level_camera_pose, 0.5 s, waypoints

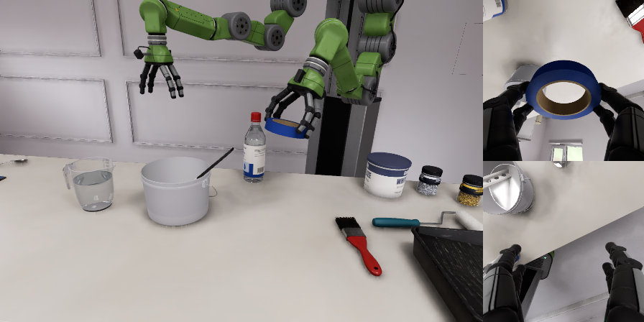R -270 163 1046, 1 100 0, -84 1 54, 126, tips 18 -74 147, 18 74 147, -18 74 147, -18 -74 147. L 125 198 777, -42 87 -26, 62 6 -78, 98, tips 19 58 148, 18 -57 147, -18 -56 147, -18 57 147. Camera 467, 1 36 93, 100 -2 0
R433541511501600500416501554126t500500500i500500500m500500500r500500500 L531550444458587474562506422098t500500500i500500500m500500500r500500500

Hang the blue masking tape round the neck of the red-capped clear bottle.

L540546492445580477544504410084t500486501i500526500m501527500r501471500
